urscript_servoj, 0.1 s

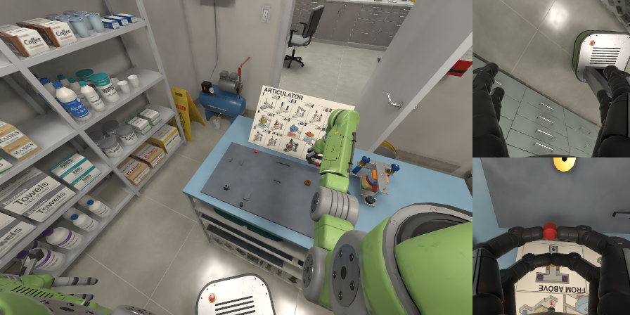R joints 31 9 63 37 133 131 40, 527 -465 71, 8 -4 -100, 48 88 0, 10, tips 19 -14 131, 18 12 130, -18 6 129, -18 -6 129. L joints 65 -50 89 79 105 165 130, 202 462 86, 0 0 -100, 0 -100 0, 126, tips 18 74 147, 18 -74 147, -18 -74 147, -18 74 147. Torso joints 754. Base. Head -10 50. Camera 108 -13 696, 63 -11 -77, -17 -98 0
servoj([0.5419, 0.1537, 1.1028, 0.6489, 2.3146, 2.2839, 0.7026]) # right
rq_move(234) # right
set_thumb([0.019, -0.014, 0.131]) # right
set_index([0.018, 0.012, 0.130]) # right
set_middle([-0.018, 0.006, 0.129]) # right
set_ring([-0.018, -0.006, 0.129]) # right
servoj([1.1425, -0.8771, 1.5618, 1.3779, 1.8320, 2.8759, 2.2604]) # left
rq_move(0) # left
set_thumb([0.018, 0.074, 0.147]) # left
set_index([0.018, -0.074, 0.147]) # left
set_middle([-0.018, -0.074, 0.147]) # left
set_ring([-0.018, 0.074, 0.147]) # left
set_torso([0.754])
set_base([0.000, 0.000, 0.0000])
set_head([-0.1739, 0.8775])

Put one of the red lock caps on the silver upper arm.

servoj([0.6186, 0.2613, 1.0756, 0.5688, 2.3173, 2.2877, 0.6387]) # right
rq_move(255) # right
set_thumb([0.019, -0.008, 0.127]) # right
set_index([0.018, 0.002, 0.125]) # right
set_middle([-0.018, -0.002, 0.125]) # right
set_ring([-0.018, 0.002, 0.125]) # right
servoj([1.1415, -0.8665, 1.5372, 1.3907, 1.8389, 2.8682, 2.2684]) # left
set_torso([0.758])
set_base([0.000, 0.000, -0.0001])
